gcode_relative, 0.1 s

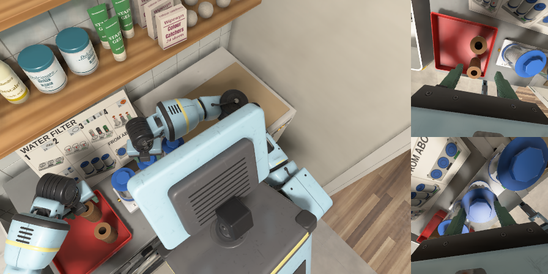R 490 7 192, 0 0 -100, -58 -82 0, 64. L 467 271 237, 0 0 -100, -2 -100 0, 72. Base. Camera 85 157 1164, 31 -34 -89, -66 -75 6

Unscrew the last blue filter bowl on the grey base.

T1 G91 G1 X0.0 Y0.0 Z0.0 A0.0 B0.0 C-11.1 S63.6
